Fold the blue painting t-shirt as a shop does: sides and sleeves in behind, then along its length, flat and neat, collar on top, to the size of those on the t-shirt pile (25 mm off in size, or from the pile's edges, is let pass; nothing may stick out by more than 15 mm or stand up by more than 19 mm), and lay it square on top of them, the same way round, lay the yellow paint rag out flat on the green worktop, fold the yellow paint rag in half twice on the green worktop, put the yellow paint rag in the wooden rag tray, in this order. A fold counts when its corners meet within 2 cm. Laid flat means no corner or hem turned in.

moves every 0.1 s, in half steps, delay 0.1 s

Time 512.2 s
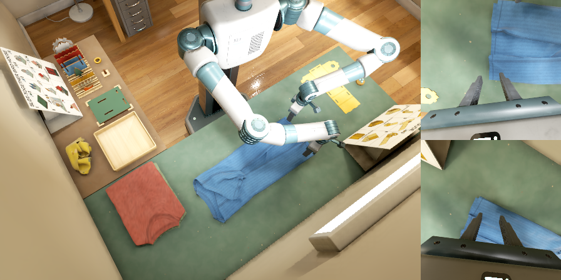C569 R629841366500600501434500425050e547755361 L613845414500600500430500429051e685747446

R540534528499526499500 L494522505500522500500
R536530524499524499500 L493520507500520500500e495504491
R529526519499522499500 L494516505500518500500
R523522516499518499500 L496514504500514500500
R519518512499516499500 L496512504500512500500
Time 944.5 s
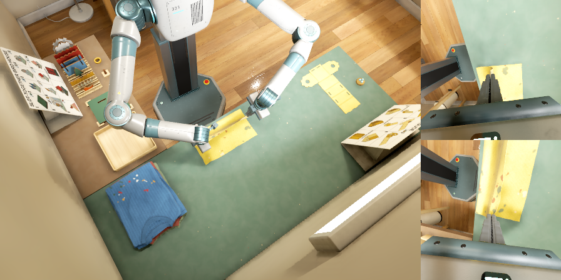C569 R490843373493597524551524418001e415755373 L555843413482597518548524416002e607756472

R517540468 L520540468
R512532475501500501500 L515534475503500500500
R511522482500500503500 L511522482503500500500
R506514489 L506514489
L503506494
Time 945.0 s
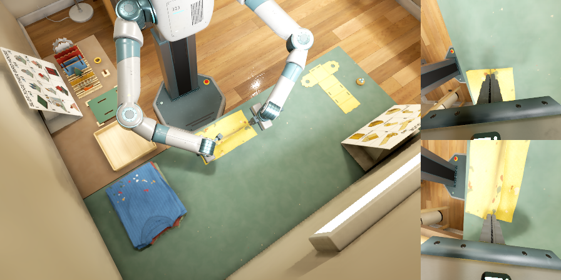C569 R493851367491596526551528418001e423760374 L558851407481596521548528417002e602760467

hold
hold
L500498503
hold
hold
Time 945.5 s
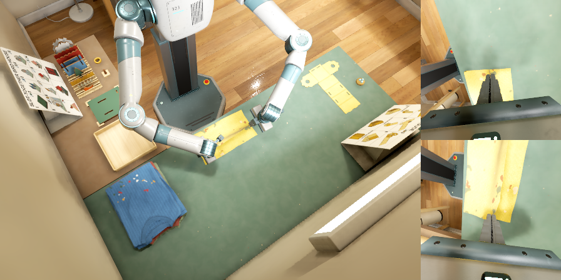C569 R494852366490596526551527418001e423760374 L559852406482596521548528417002e601760467

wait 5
R504504493500500503500 L502504496501500499500
R509510483 L505512490503500497500
R512516478500502506500 L508516485504500496500
R512518475498502507500 L511518482504500496500
R511516473498502507500 L511516479504500496500
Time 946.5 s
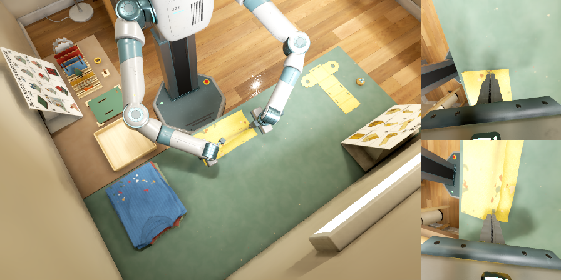C569 R495855362488596526549529418001e429761375 L560854403483596523549529418002e598761464

R512516475497502506500 L509516481503500494500
R509512481 L509514483
R509510486 L509512489
R505510490 L509510492
R506510492 L507510493
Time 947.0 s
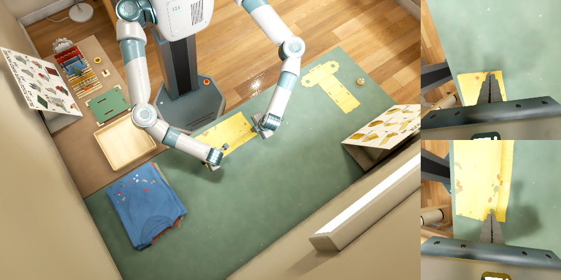C569 R498858358486596526548529417001e435763377 L562858400485596525549529418002e594763460

R504510493 L506510492
R504508493 L504510493
L504506496
R501502499497500500514 L503502500500500500514
R500500497490500495509 L504500499493500496508
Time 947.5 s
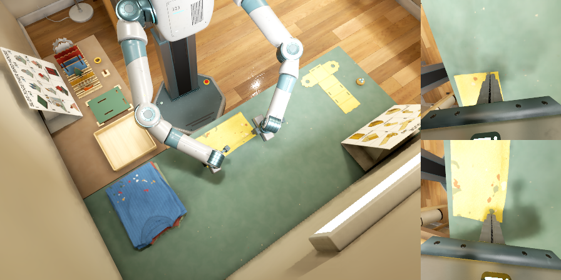C569 R498860356486596525548529417016e437764377 L563860398485596525549529418004e592764459

R503500494483500491503 L504500496486500491514
R504498493478500488500e464486490 L504498493479500487500
R505496490475500485518 L505496490476500486510
R506496492475500485500 L505496490476500486500
R507496490476500486500 L507498490478500488500
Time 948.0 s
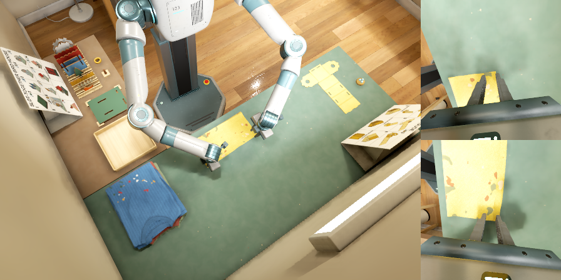C569 R499860354494599510549512414028e429762375 L564860396493599512551513415029e597762463

R507498490485500490500 L507500490483500491500
R507500490492500494500 L507500490
R506502489 L507502490
R506502492 L506502489
R506502492 L506502489
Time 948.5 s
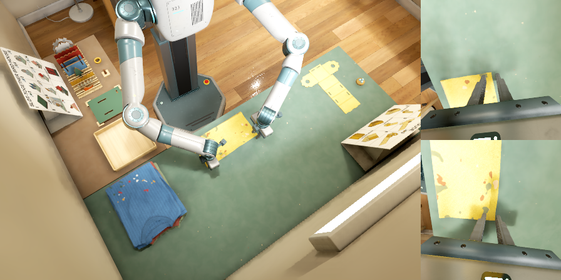C569 R501860352498600503550504413028e427762375 L566861394497600505552505414029e598761464

R507500493 L506500489
R509500489 L507498490
R510498488 L507498490
R509498486 L509498489
R509498486 L509498486
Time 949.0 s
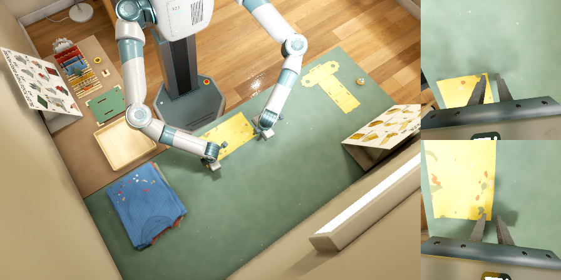C569 R503861349498600503550504413028e430762375 L568861391497600505552505415029e597762463

R509496486 L509498486
R509494486 L509496486
R509482489 L507484490
R506468492 L507470493
R503458494 L506458497
